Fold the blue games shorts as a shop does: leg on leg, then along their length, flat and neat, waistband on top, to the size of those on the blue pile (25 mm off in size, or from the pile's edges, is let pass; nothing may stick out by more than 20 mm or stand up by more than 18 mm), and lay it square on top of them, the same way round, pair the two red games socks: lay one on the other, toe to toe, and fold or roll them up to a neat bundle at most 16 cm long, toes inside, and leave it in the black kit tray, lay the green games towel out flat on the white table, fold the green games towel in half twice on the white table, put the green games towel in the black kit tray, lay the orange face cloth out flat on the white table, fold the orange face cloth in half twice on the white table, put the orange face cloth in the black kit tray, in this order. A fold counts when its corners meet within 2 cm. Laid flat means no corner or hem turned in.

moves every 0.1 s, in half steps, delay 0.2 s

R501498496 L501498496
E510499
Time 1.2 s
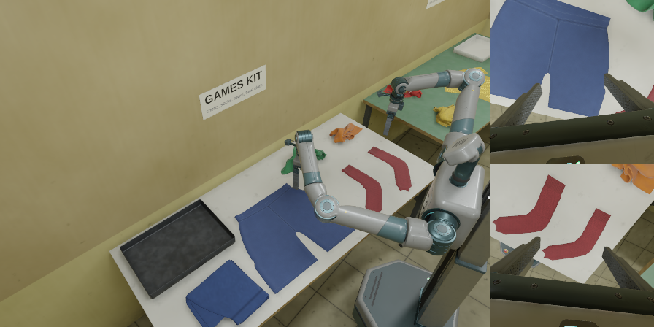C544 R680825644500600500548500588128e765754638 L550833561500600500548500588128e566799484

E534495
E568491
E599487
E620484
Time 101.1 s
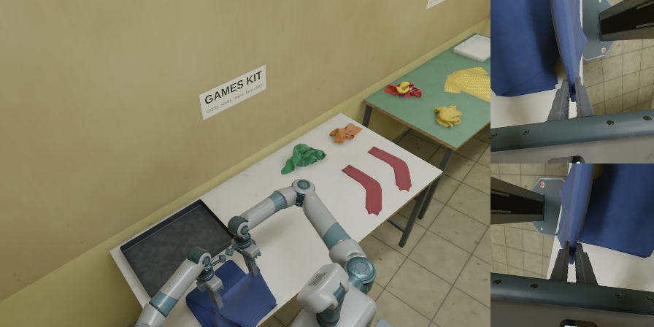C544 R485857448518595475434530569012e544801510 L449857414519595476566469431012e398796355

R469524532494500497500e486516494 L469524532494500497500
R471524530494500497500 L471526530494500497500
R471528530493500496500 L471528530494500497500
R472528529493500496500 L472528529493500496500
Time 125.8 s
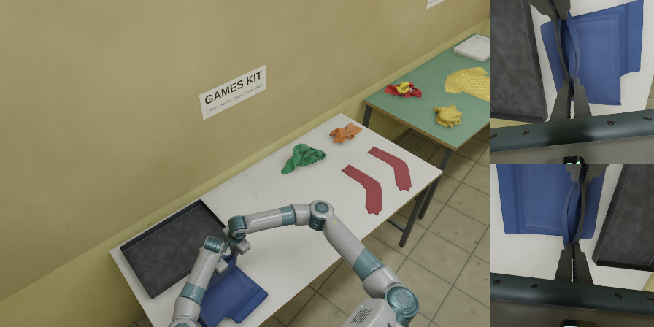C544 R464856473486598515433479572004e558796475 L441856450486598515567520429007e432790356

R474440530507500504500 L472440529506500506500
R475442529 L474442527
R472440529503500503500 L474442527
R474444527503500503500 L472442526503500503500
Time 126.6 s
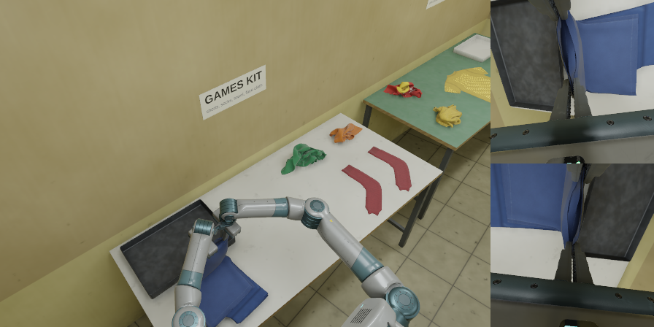C544 R454837483483597518434475571004e551785469 L431837461483597519566525429007e438781362

hold
R500492503
hold
L501496499501500501500
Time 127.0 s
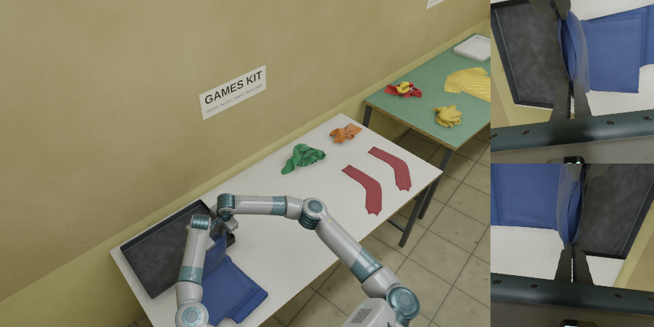C544 R452833485482597519434474571004e548783467 L429833463483597519566525429007e441779365

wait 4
L501498496
hold
hold
L503496497
hold
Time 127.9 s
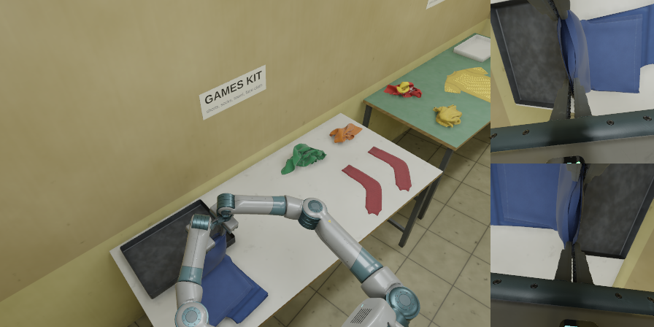C544 R452833485482597519434474570004e548783467 L429833463483597519566526430007e440779365

L503496497
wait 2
R506498494 L504498493
R508498488 L508498488501500501500e499494499
R517500480501500501500 L515498478e490498488
R522500471 L522500471503500503500e484496482
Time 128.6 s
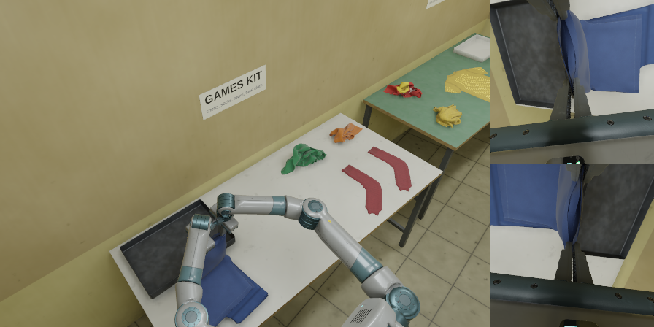C544 R452833485482597519434474570004e549783467 L430833462482597519566526430007e440779364

R529502464503500503500 L528502465503500503500
R532506461503500503500 L532506461503500503500
R533512462503500503500 L530514463503500503500
R532520464503500503500e526506516 L530520465503500503500
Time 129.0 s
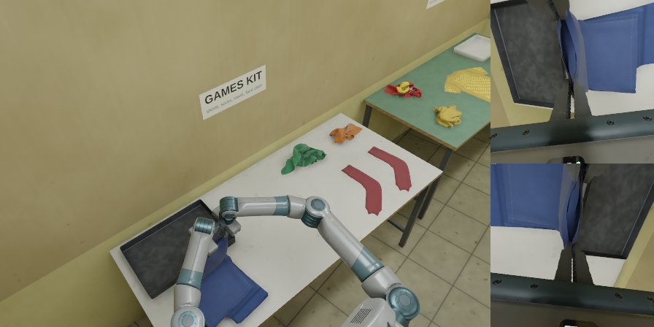C544 R455834481481596520434473570004e552783470 L433834459481596520566528430007e437778360

R530528468503500503500e526512516 L529530467503500503500
R529534470503500503500 L528536468504500504500
R529540470503500503500 L528542471
R528544471504500504500 L528544471504500504500
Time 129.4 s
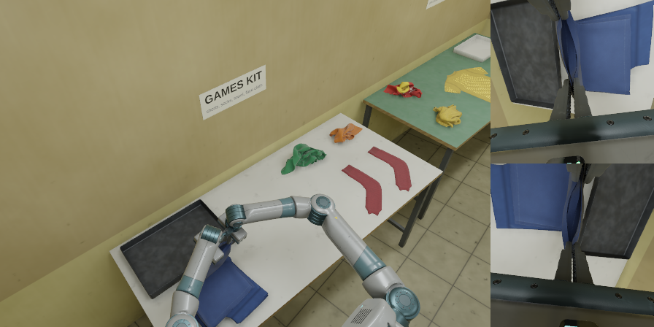C544 R460837476479595522435470570004e558784473 L437837453479595522565530431007e433779355

R526546473504500504500 L526544473
R528546474504500504500 L526542473504500504500
R526542473504500504500 L526540473504500504500
R526540473504500504500 L526540473506500506500
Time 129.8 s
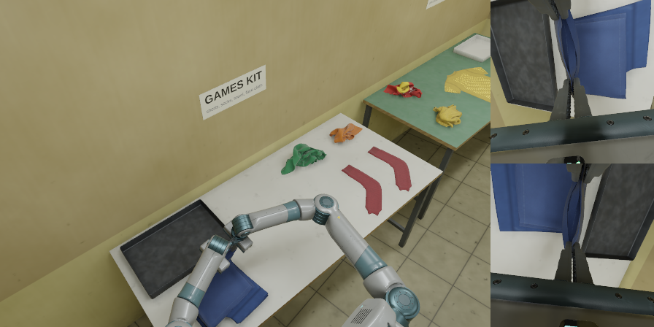C544 R464844471477594524436467569004e562788476 L442845448477594524565533432007e430783351

R526540473506500506500 L526540473506502506500e491516489
R526540473506500506500 L526540473507502507500
R526540473506500506500 L525538474507500507500
R526540473506500506500 L525540474507500507500
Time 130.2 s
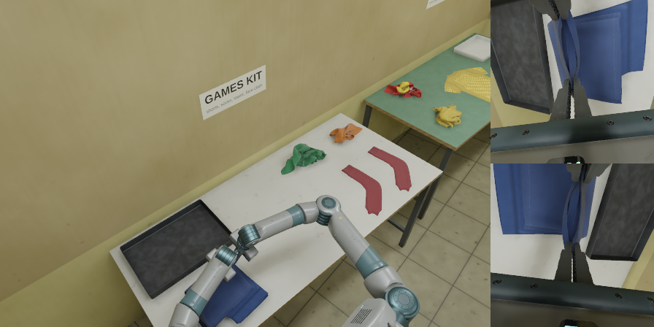C544 R469853466474593528437462568004e566794478 L446853444474592528563538433007e428786347

R525540474507500507500 L525540474506500506500
R525540474507500507500 L525540474506500506500
R525542474506500506500 L523540475506500506500
R523540475506500506500e509524503 L523540475506500506500e497520497
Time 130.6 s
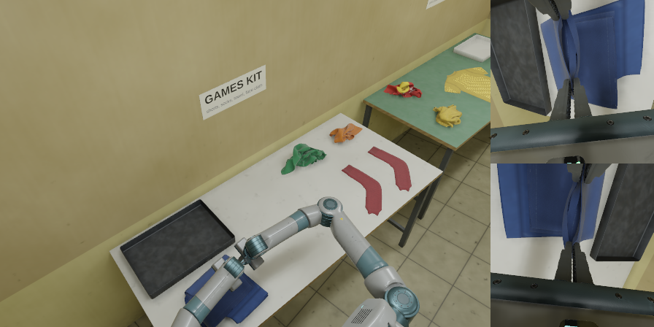C544 R473859462471591531438458566004e568797479 L450859440471590531562543434007e426789346

R523542475507500507500 L523540475507500507500e496528496
R523542475509500508500 L522540474509500508500
R521542475510500510500 L522540474510500510500
R522542477510500510500 L522540477510500510500
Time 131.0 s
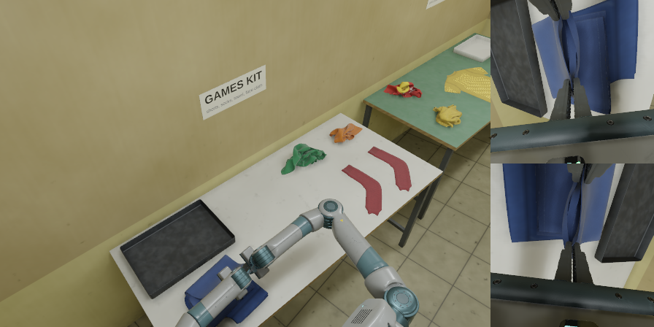C544 R476866458468588534440453565004e570801480 L453866436468588534560547436007e426793345

R522542477510500510500 L522542477510500510500
R522542477510500510500 L521542478510500510500
R521542478510500510500 L521542478510500510500
R519542477510500510500 L521542478510500510500
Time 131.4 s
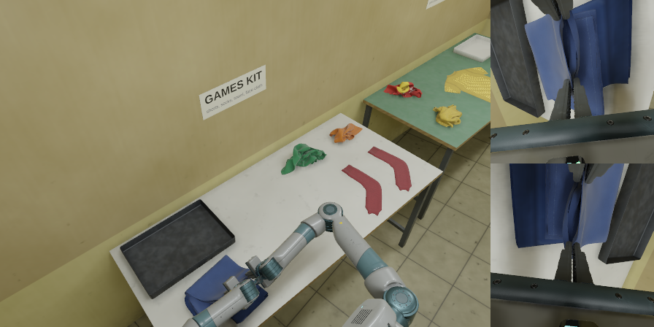C544 R480875454462584540443445561004e571809480 L457875432462584540557555439007e425801345

R521542478512500511500 L521542478512500511500
R521540478512500511500 L521542478512500511500
R519538480512500511500 L519538480512500511500
R517534483512500508500 L518532481510500510500
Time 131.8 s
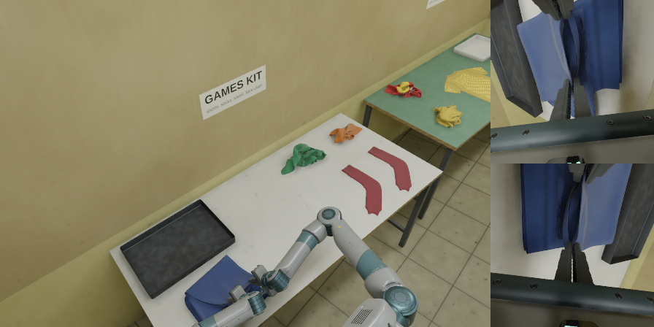C544 R483881451458579544446439558004e571815480 L460881429458579544554561442007e426807346

R512526484509500505500 L514524486507500507500
R510516490 L510516490504500504500
R506508494503500503500 L506508494
hold
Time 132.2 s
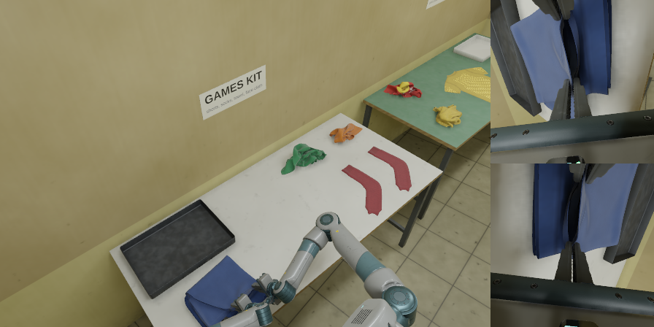C544 R486888448454574549449433554004e570822478 L463888426454574549551567446007e427815347

hold
hold
R501498499500500500540 L500498497500500500540
R501498499500500500540 L500498497500500500540
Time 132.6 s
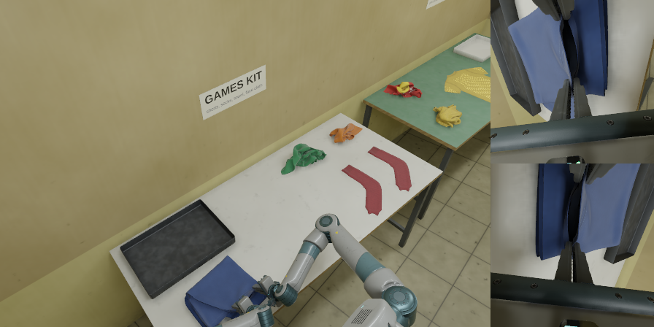C544 R486889448453573550450432553004e570823478 L463889425453573550550568447007e427815347

R501498499500500500540 L501498499501500501540
R501498499500500500518 L501498499501500501515
hold
hold
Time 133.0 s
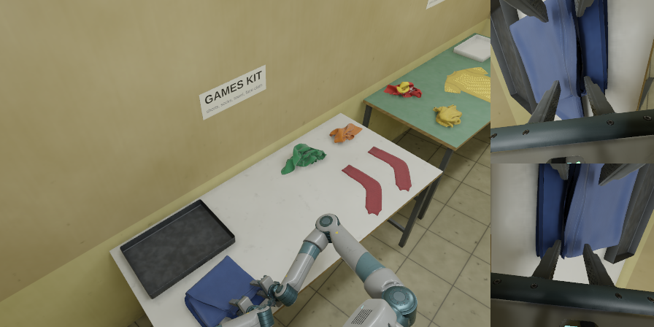C544 R486888448453573550450431553054e571823478 L463888425453573550550568447054e427815347

hold
L501498499
R503500497
R504500496
R506500494 L504496496
R511498488 L508496491499500499500
R518496481e496496499 L515494484e501496501
R526494470499500499500 L523490475e502494504
R532490464 L530488468499500499500
